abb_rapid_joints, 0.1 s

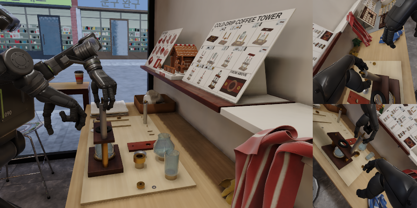R joints 138 68 -110 136 95 -62 35, 362 -181 1033, 0 1 -100, 82 57 0, 63, tips 15 8 125, 24 85 126, 6 86 126, -10 40 66, -22 39 59. L joints 130 27 -103 112 92 -57 52, 435 -12 1055, 0 0 -100, -79 61 0, 31, tips 15 -24 124, 24 -69 126, 7 -70 125, -10 -40 63, -21 -39 57. Torso joints 236. Base. Camera 642 -770 1281, 0 96 -27, 100 1 2
T_ROB_R: MoveAbsJ [138.3,68.2,-109.7,135.8,95.0,-61.8,35.3], vmax, fine, tool0;
T_ROB_R: g_MoveTo 62.5;
T_ROB_R: Set_thumb [14.7,8.1,124.7];
T_ROB_R: Set_index [24.0,85.4,125.6];
T_ROB_R: Set_middle [6.3,85.8,125.7];
T_ROB_R: Set_ring [-9.7,39.9,65.7];
T_ROB_R: Set_little [-21.6,39.2,59.0];
T_ROB_L: MoveAbsJ [130.3,27.2,-103.4,111.8,91.7,-56.7,51.8], vmax, fine, tool0;
T_ROB_L: g_MoveTo 30.7;
T_ROB_L: Set_thumb [14.6,-23.8,124.2];
T_ROB_L: Set_index [23.9,-69.5,125.6];
T_ROB_L: Set_middle [6.6,-69.6,125.4];
T_ROB_L: Set_ring [-9.7,-39.8,62.7];
T_ROB_L: Set_little [-21.3,-39.1,57.4];
Set_torso [235.8];
Set_base [0.0,0.0,0.0];

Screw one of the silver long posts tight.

T_ROB_R: MoveAbsJ [138.3,68.3,-109.7,135.8,95.0,-61.8,35.3], vmax, fine, tool0;
T_ROB_R: g_MoveTo 62.8;
T_ROB_R: Set_thumb [14.8,7.4,124.7];
T_ROB_R: Set_index [24.0,85.6,125.6];
T_ROB_R: Set_middle [6.3,85.9,125.8];
T_ROB_R: Set_ring [-9.8,39.9,65.8];
T_ROB_R: Set_little [-21.3,39.2,58.4];
T_ROB_L: MoveAbsJ [136.8,19.4,-107.7,112.3,88.3,-66.2,82.8], vmax, fine, tool0;
T_ROB_L: g_MoveTo 23.6;
T_ROB_L: Set_thumb [14.6,-28.8,124.2];
T_ROB_L: Set_index [23.9,-63.5,125.6];
T_ROB_L: Set_middle [6.6,-64.6,125.4];
T_ROB_L: Set_ring [-9.7,-39.8,65.7];
T_ROB_L: Set_little [-21.4,-38.7,58.8];
Set_base [0.0,0.1,0.0];
